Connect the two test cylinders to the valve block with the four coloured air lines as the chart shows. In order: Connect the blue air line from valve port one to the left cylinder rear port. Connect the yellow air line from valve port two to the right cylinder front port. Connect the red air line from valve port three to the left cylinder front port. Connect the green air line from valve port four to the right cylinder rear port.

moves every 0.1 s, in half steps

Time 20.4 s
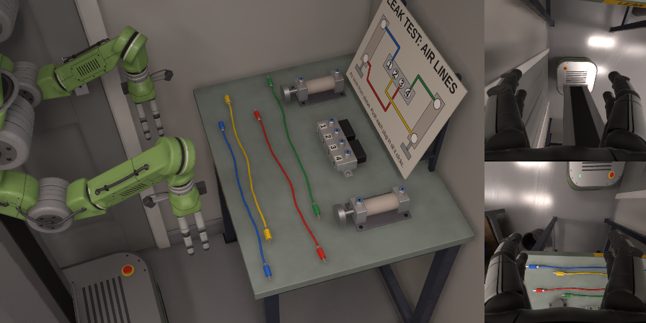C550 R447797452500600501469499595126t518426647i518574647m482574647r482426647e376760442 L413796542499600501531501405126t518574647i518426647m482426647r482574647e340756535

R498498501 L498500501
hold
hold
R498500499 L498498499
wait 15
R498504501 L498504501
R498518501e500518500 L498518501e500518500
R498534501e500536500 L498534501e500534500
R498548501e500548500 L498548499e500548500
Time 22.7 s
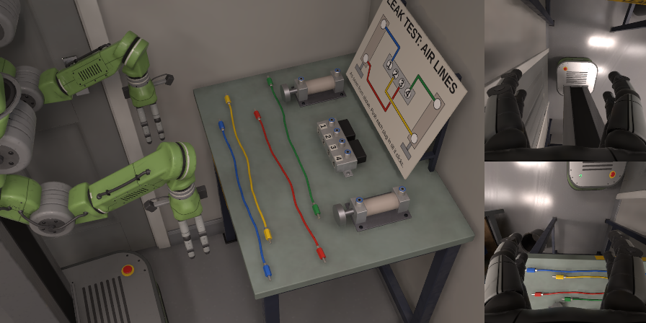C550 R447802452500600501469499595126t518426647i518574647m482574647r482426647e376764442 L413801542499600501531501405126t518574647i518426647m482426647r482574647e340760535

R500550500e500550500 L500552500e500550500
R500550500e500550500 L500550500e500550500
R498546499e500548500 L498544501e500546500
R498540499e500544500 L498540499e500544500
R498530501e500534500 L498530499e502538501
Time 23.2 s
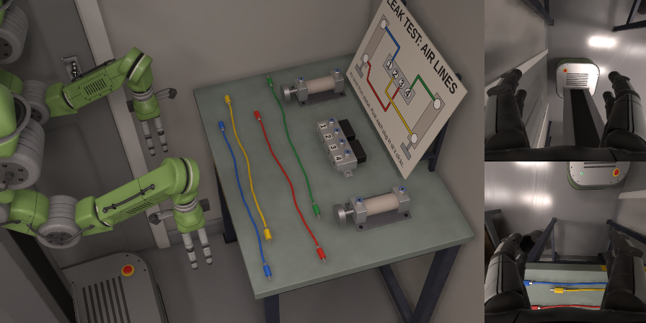C550 R447814452500600501469499595126t518426647i518574647m482574647r482426647e376777442 L413814542499600501531501405126t518574647i518426647m482426647r482574647e340773535

R498514501e502518501 L498514501e502520501
Re500506500 Le500506500
hold
hold
R516494504491490496500t500505500i500495500m500495500r500505500 L516490500509506496500t500494500i500506500m500506500r500494500
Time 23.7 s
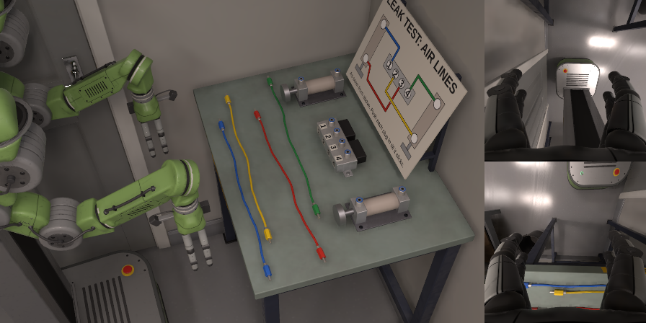C550 R447815452500600501469499595126t518426647i518574647m482574647r482426647e376779442 L413815542499600501531501405126t518574647i518426647m482426647r482574647e341775535

R533488508481478491500t500511500i500489500m500489500r500511500 L532482498520512491500t500489500i500511500m500511500r500489500
R544486509471468485500t500512500i500489500m500489500r500511500e521498509 L542478495531518486500t500488500i500512500m500512500r500488500
R544488509466462482500t500510499i500489499m500489499r500511499e511498511 L542476493538522480500t500491500i500511500m500511500r500489500
R541488508461458479500t500507500i500489500m500489500r500511500e503508510 L537474490539522475500t500493500i500511500m500511500r500489500e499508498
R536488505461458477500t500505500i500489500m500489500r500511500 L532474489538522471500t500495500i500511500m500511500r500489500
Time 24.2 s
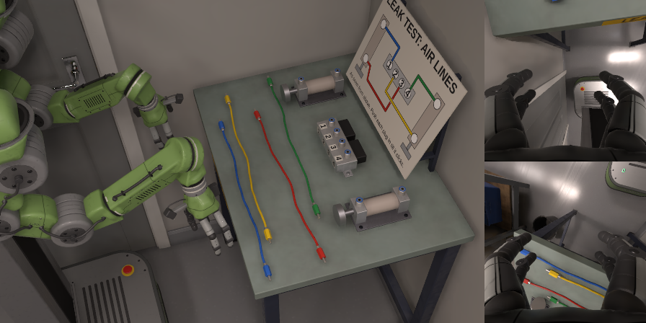C550 R459812453518595475443531576098t518442647i518556647m482556647r482444647e380779444 L425809541518594530516527405099t518558647i518444647m482444647r482556647e343777535

R535486505462460475500t500505500i500488500m500488500r500512500 L530474490535522468500t500495500i500511500m500511500r500489500
R535486505462460473500t500506500i500489499m500489499r500511499 L530474490532522465500t500494500i500511499m500511499r500489499
R536488505462462473500t500507500i500489495m500489495r500511495 L533476491529520461500t500493500i500511495m500511495r500489495
R536490505462464473500t500508500i500488489m500488489r500512489 L535476493529520459500t500492500i500512490m500512490r500488490
R539490506459464471500t500509499i500487485m500487485r500513485 L537472492526518458500t500491499i500513485m500513485r500487485
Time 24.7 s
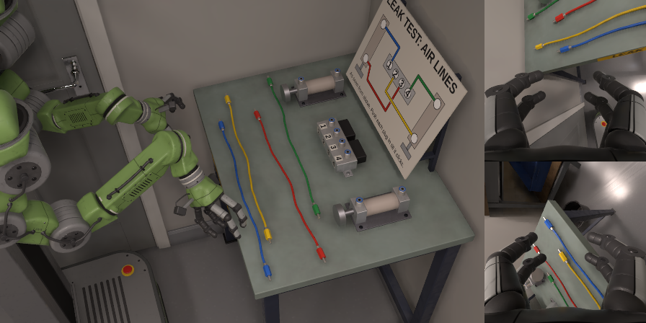C550 R469809454547578458434562541073t518450647i518540642m482540642r482460642e376784444 L434802540549574546512547412074t518550647i518460642m482460642r482540642e336783537

R540490504459464470500t500509495i500489488m500489488r500511488 L537470490524518456500t500491495i500511488m500511488r500489488
R544490503459466470500t500509492i500490494m500490494r500510494 L541470489523518455500t500491492i500510493m500510493r500490493
R546490502457468472500t500509488i500490498m500490498r500510498 L545472490521518455500t500491489i500510498m500510498r500490498
R548490502454468475500t500512488i500495499m500495499r500505499 L549472491519518454500t500488488i500506499m500506499r500494499
R549490499453468477500t500510492i500495500m500495500r500505500 L551470491519518454500t500490492i500505500m500505500r500495500
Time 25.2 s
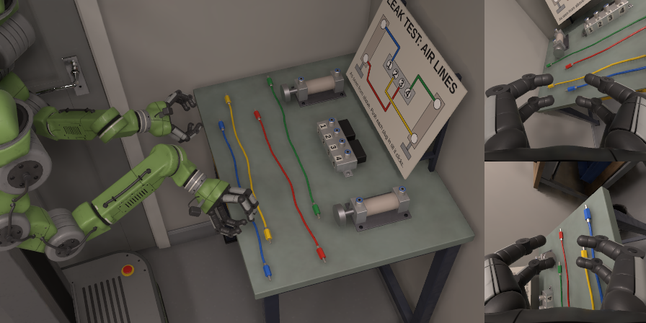C550 R482806454576545453446584493042t518466635i518524631m482524631r482476631e372790442 L447794538579539548519558421042t518534635i518476631m482476631r482524631e330788541

R549488499451470480500t500508496 L555466490519518454500t500492495
R549488499450470484500t500506499i500498500m500498500r500502500 L558462491519520454500t500494498i500502500m500502500
R549488497449470487500t500505500 L560458492521522455500t500495499r500499500
R549490497449470487500t500504499i500499499m500499499r500501499 L562456494522526459500t500496500
R548490495449468487500t500505498i500496498m500496498r500504498 L564454498523532463500t500495499i500504498m500504498r500496498
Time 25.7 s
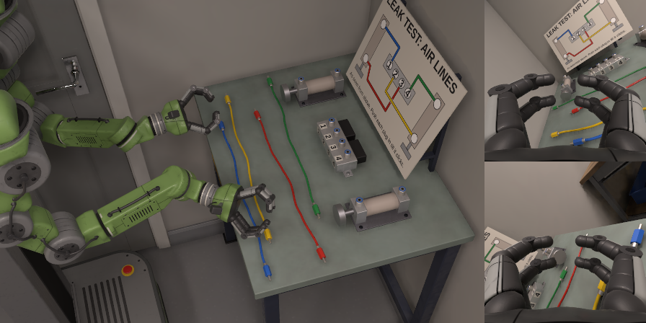C550 R498801454593511465469574440028t518477630i518522630m482522630r482478630e371793441 L465781535595493531529562427029t518523630i518478631m482478631r482522631e332794539

R545490492449468489500t500502500i500500501m500500501r500500501 L563456502525536469500t500498500i500501500m500501500r500499500
R541490489450468492500t500501500i500497500m500497500r500503500 L557460506525538479500i500499500m500499500
R535490491450468492500t500499501i500502501m500502501r500498501 L554466510527542487500i500498501m500498501r500502501
R528492490449466495500 L544472519528542497500
R522494488450466497500 L532480527531542506500e542462501
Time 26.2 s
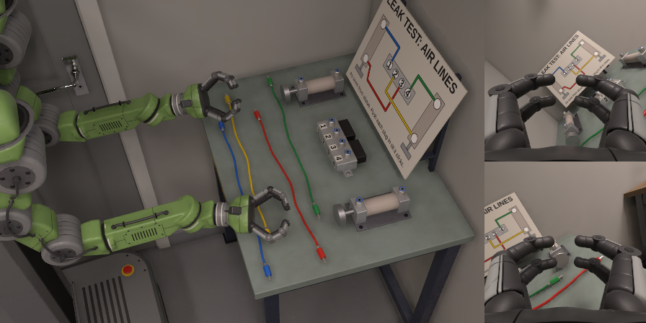C550 R509798454600494493496539408026t518478630i518521631m482521631r482479631e371795441 L480772535597478492512576436027t518522630i518478631m482478631r482522631e341794535

R511494487451468501500 L513490532530536519500e535458507
R503500487449468503500 L501502537529530530500
R496500486450468505500 L492510539527522538500
R491504488450468507500 L487518538524518543500
R480504489451468509500 L483516536519512549500
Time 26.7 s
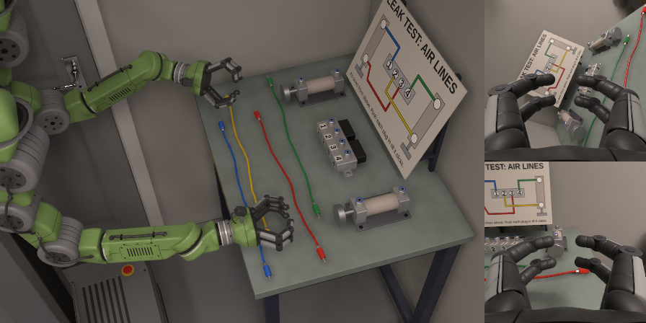C550 R509798452597502523523496403027t518478630i518522631m482522631r482478631e371797442 L479775544594512468474586456027t518522630i518478631m482478631r482522631e348784538

R473508491449468511500 L478518533515508550500
R466508490450470513500 L475518529514504552500
R464510491450472513500 L476520527512504553500
R460512490448472516500 L478520525512502553500
R459512492449472518500 L476522527512502553500
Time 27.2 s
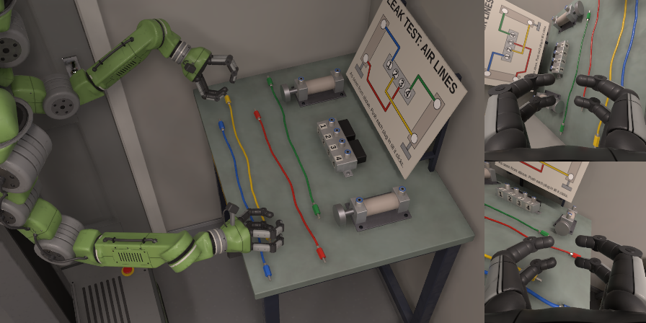C550 R500802450587528540549459423027t518478630i518522631m482522631r482478631e370795442 L472782551577555469436569466027t518522630i518478631m482478631r482522631e357774542

R457512493449472520500 L471524530514500552500
R455512493450472522500e510494499 L467528533517500549500e546468517
R453512494451474525500e519492495 L466530530519500549500e549476514
R455512495454474529500e514496496 L468530527520500551500e553476513
R459512494457472534500 L468530527522498550500
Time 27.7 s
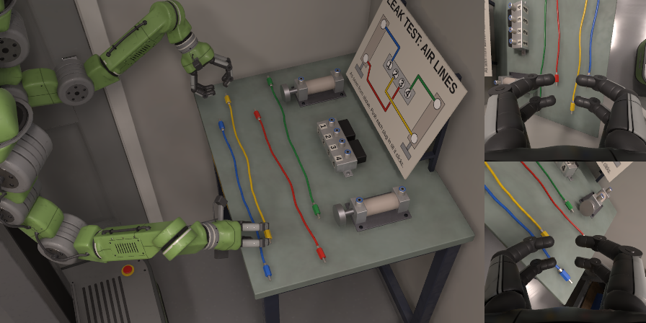C550 R488806448568562539573446459027t518478630i518522631m482522631r482478631e373793441 L464790560545587480412539474027t518522630i518478631m482478631r482522631e368766546

R464512495458470538500 L466532530522498550500
R467510494461470539500 L463536531519498549500
R466508497463470539500 L459542534519498549500
R466508497465470538500 L453548539519494540500
R465510499465468538500 L447552543516492531500
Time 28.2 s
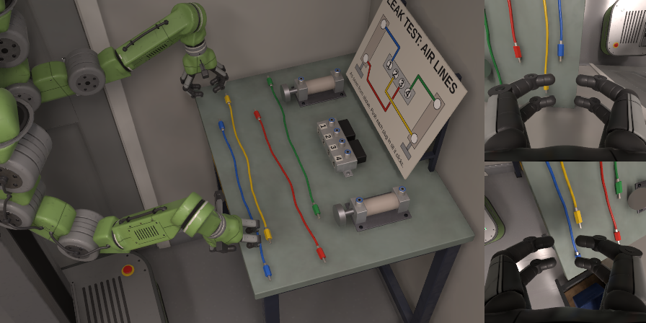C550 R479811446533591526594467498027t518478630i518522631m482522631r482478631e386787439 L452801569507600497404506474027t518522630i518478631m482478631r482522631e377758548

R463510501463466539500 L441556544511490520500
R461512502464466536500 L441556543506490509500
R461516502466470530500 L446552539
R461520502473474524500 L457546532
R465522499481482515500 L469538523
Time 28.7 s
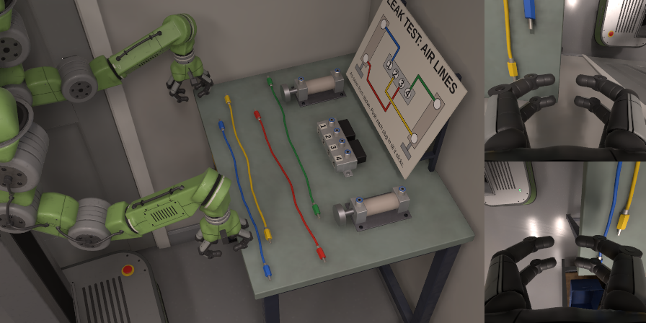C550 R468816445503600502596496529027t518478630i518522631m482522631r482478631e393780442 L439815580501600501405501469027t518522630i518478631m482478631r482522631e370765548

R470520497490492509500 L479528516
R481514497 L489514507
hold
hold
R500498500500498500500
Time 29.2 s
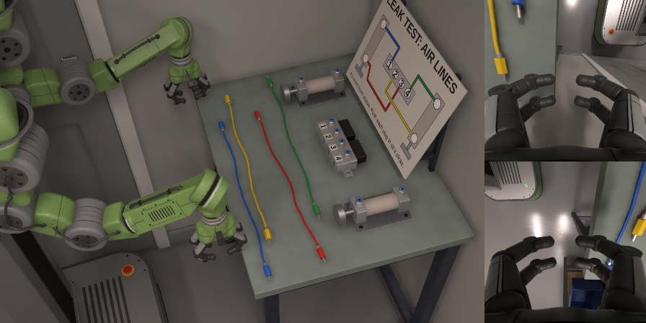C550 R465818445501600500595499530027t518478630i518522631m482522631r482478631e391781442 L437818581501600501405501469027t518522630i518478631m482478631r482522631e368767548

hold
hold
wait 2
R496498499
L496498499
hold
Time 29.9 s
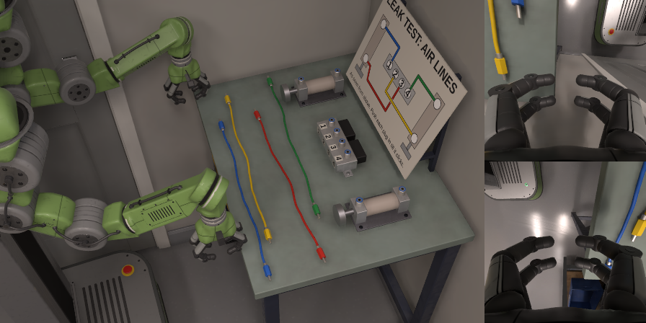C550 R465818445501600500595499531027t518478630i518522631m482522631r482478631e391781442 L437818581501600501405501469027t518522630i518478631m482478631r482522631e368767548

hold
hold
B503499499
B513498496
B526495492
B538493488
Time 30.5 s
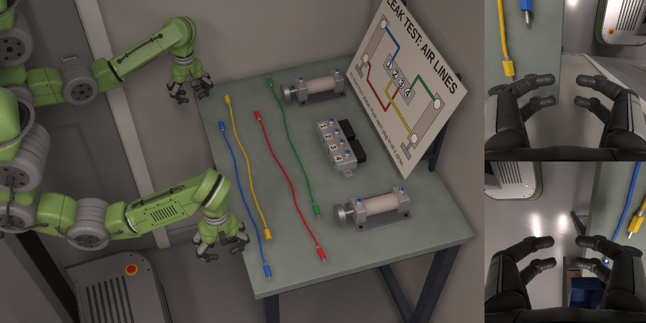C550 R467818444502600500595498530027t518478630i518522631m482522631r482478631e396781442 L440817580502600501405502470027t518522630i518478631m482478631r482522631e374767548

B545491485
B547490484
B544491486
B535493489
B523496493
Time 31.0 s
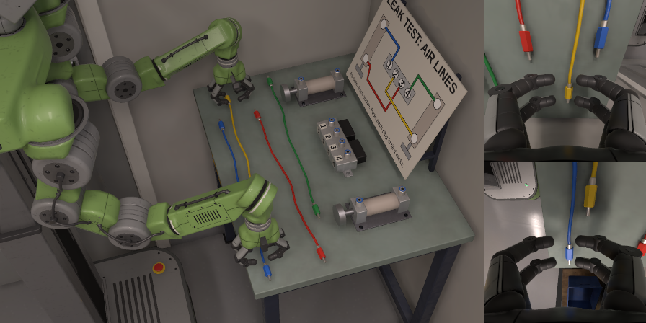C550 R491819440500600500597500525027t518478630i518522631m482522631r482478631e416781442 L472818577501600501403501475027t518522630i518478631m482478631r482522631e399767549

hold
hold
hold
hold
hold
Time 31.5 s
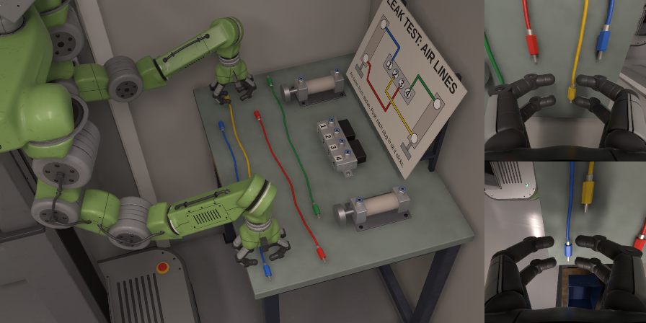C550 R491818439501600500597499525027t518478630i518522631m482522631r482478631e417781442 L472817577502600501403502476027t518522630i518478631m482478631r482522631e402767549

hold
hold
hold
hold
hold
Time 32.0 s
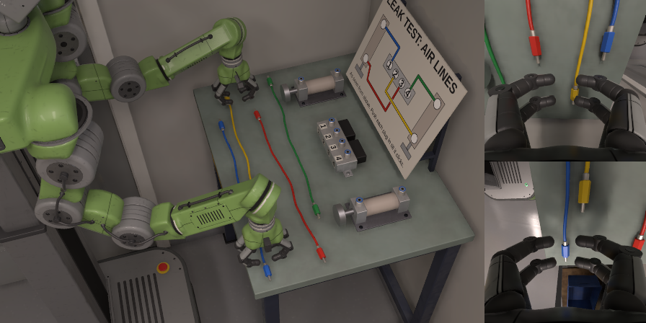C550 R492818439501600500597499525027t518478630i518522631m482522631r482478631e418781442 L473818577501600501403501476027t518522630i518478631m482478631r482522631e402767549

hold
R504500501 L504500501 B499500500
R509500502 L509500502 B497500500
R513498503 L515498502 B493500501
R515498502 L517498502 B489500501
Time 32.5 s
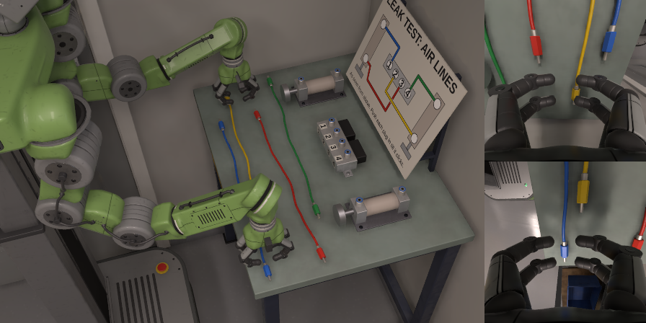C550 R493819440501600499597499525027t518478630i518522631m482522631r482478631e418780441 L474818577501600501403501476027t518522630i518478631m482478631r482522631e402767549

R517496502 L519496501 B487500501
R519498503 L519496503 B487501501
R521498503 L521498503 B488501501
R519500503 L521502503 B489500500
R515500502 L518500504 B492500500
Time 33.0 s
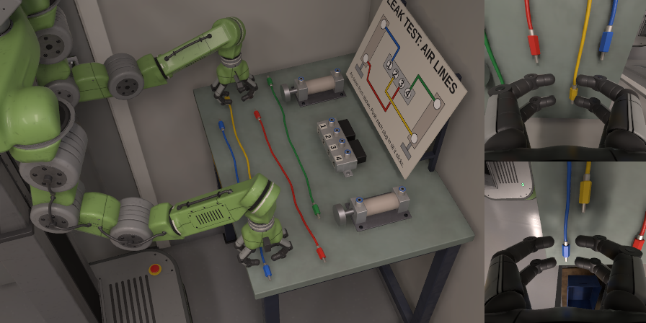C550 R492818439501600500597499525027t518478630i518522631m482522631r482478631e418779440 L473818577501600501403501475027t518522630i518478631m482478631r482522631e402765549

R506500500
hold
hold
Lt500504500i500496500m500496500r500503500
Lt500509500i500491500m500491500r500509500
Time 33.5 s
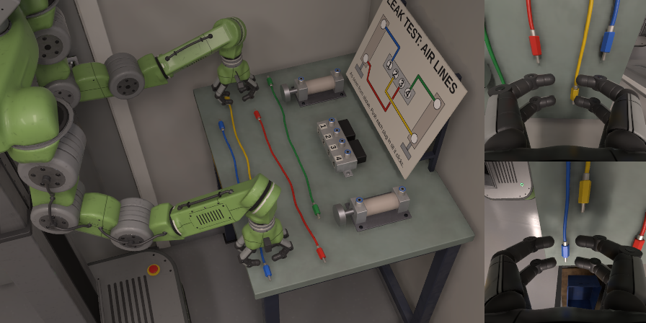C550 R492818439501600499597499525027t518478630i518522631m482522631r482478631e418779440 L473818577501600501403501475029t518522630i518478631m482478631r482522631e401765550

Lt500513505i500486506m500486506r500514506
Lt500514510i500485512m500485512r500516512
Lt500514515i500489513m500489513r500511513
Li500491510m500491510r500509510
hold
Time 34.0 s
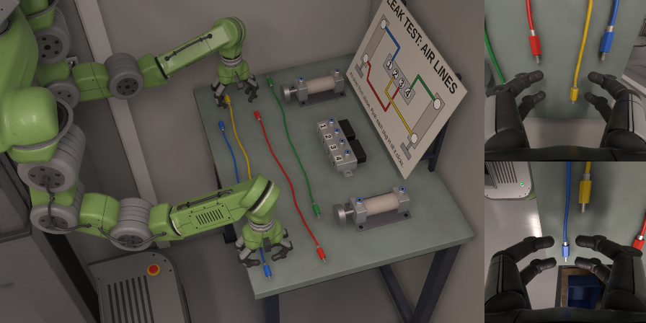C550 R492818439501600500597499525027t518478630i518522631m482522631r482478631e417779440 L473818577501600501403501475065t518541643i518460643m482460643r482540643e401765550

hold
Lt500501500i500499501m500499501r500501501
hold
hold
hold
L499500498
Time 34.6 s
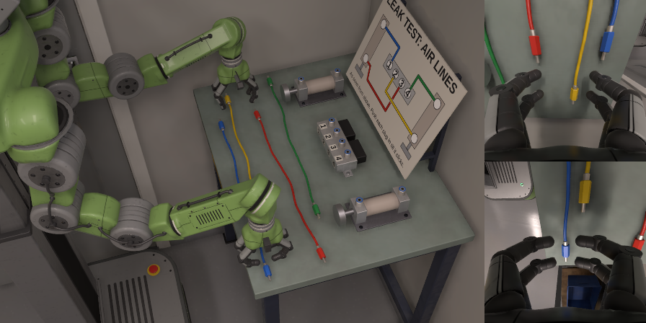C550 R492818439501600500597499525027t518478630i518522631m482522631r482478631e417779440 L473818577501600501403501475072t518544646i518456647m482456647r482544647e401765550

L501506496
L500514494
L498524494
L497530497
L498524499500500500500
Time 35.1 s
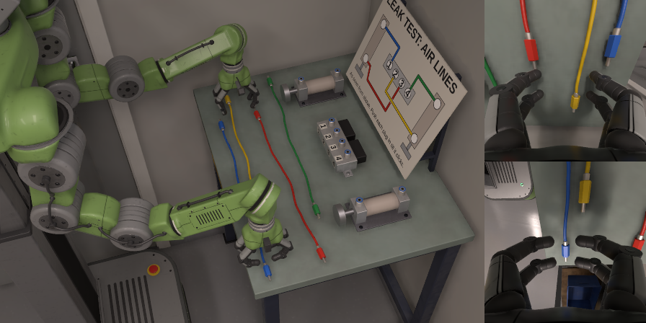C550 R492818439501600500597499525027t518478630i518522631m482522631r482478631e417779440 L474823576501600501403501475072t518544646i518456647m482456647r482544647e401767549

L505516503
L526506505
L546502511
L557502514
L551502513r500498500
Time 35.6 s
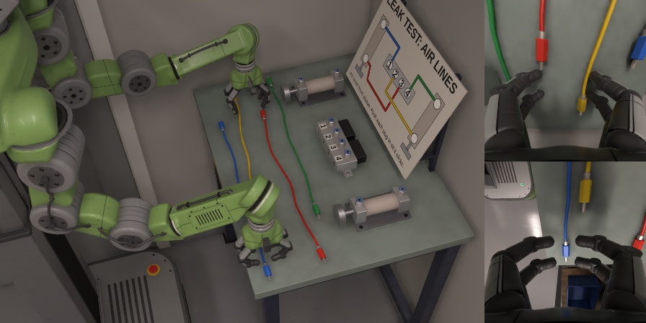C550 R492818439501600500597499525027t518478630i518522631m482522631r482478631e417779440 L482824578501600501403501475071t518544646i518457646m482457646r482545647e410765552

L531502508
L514498505
L501486502i500498500
L493474498
L485466490i500499500
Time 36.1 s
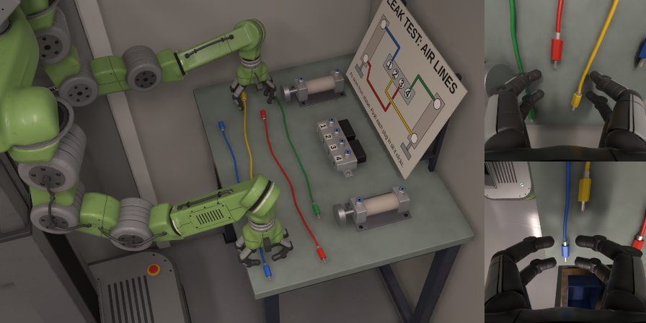C550 R492818439501600500597499525027t518478630i518522631m482522631r482478631e417779440 L486821579501600501403501475073t518544646i518456646m482456647r482544647e413763553

L474472474
L459482455
L445494442i500501500
L439500435499502502500
L441500433
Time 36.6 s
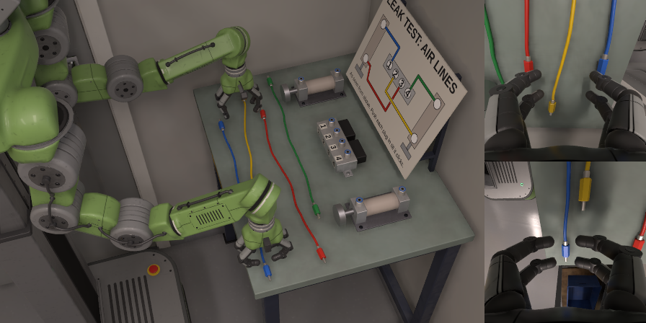C550 R492818439501600500597499525027t518478630i518522631m482522631r482478631e417779440 L474818566501600501403501476072t518544646i518456646m482456647r482544647e402764546

L441500433
L444500438e443512474
L452500451e456512481
L466500466e472510489
L483500482e488504495
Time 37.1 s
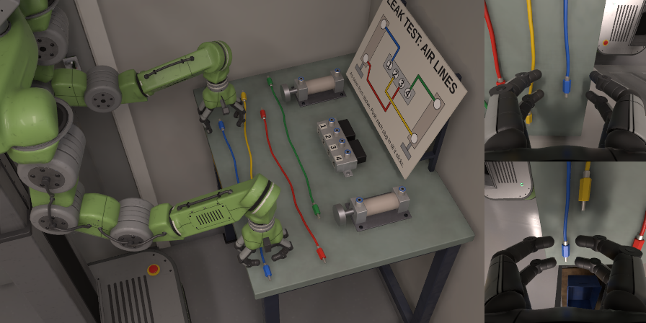C550 R492818439501600500597499525027t518478630i518522631m482522631r482478631e418780440 L463818553501600501403501476072t518544646i518456646m482456647r482544647e388767540

Le498504499
L498498501500502500500
hold
hold
hold
hold
